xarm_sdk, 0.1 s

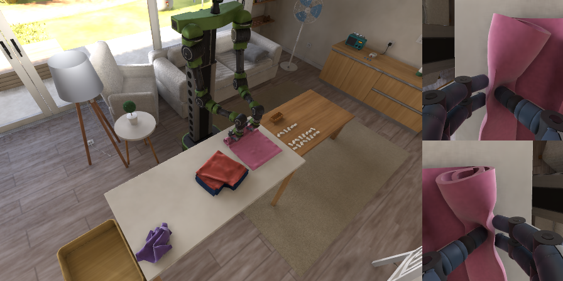R 445 -131 821, -55 2 -84, -84 3 55, 4, tips 0 -14 145, 12 8 148, -12 7 149. L 445 48 821, -55 0 -84, 84 0 -55, 6, tips 0 11 145, 12 -13 148, -12 -12 149. Base. Camera 1259 -1083 2140, -49 45 -75, 63 78 5
right.set_servo_cartesian([444.9, -130.7, 821.1, 146.8, 0.3, -92.1])
right.set_gripper_position(30)
right.move_thumb(0.0, -13.9, 145.0)
right.move_index(11.5, 8.2, 148.1)
right.move_middle(-11.5, 7.1, 148.7)
left.set_servo_cartesian([445.1, 48.0, 820.9, -146.7, 0.0, 90.1])
left.set_gripper_position(40)
left.move_thumb(0.0, 10.5, 145.0)
left.move_index(11.5, -12.6, 147.5)
left.move_middle(-11.5, -12.3, 148.7)
base.move(0.0, 0.0, 0.0)

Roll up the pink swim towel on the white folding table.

right.set_servo_cartesian([443.1, -130.6, 821.9, 134.5, 0.1, -92.1])
right.set_gripper_position(0)
right.move_thumb(0.0, -7.5, 142.8)
right.move_index(11.5, -0.4, 144.3)
right.move_middle(-11.5, -1.2, 144.6)
left.set_servo_cartesian([443.6, 48.3, 821.8, -134.4, 0.2, 90.1])
left.set_gripper_position(0)
left.move_thumb(0.0, 4.4, 143.0)
left.move_index(11.5, -5.7, 145.3)
left.move_middle(-11.5, -2.9, 145.0)
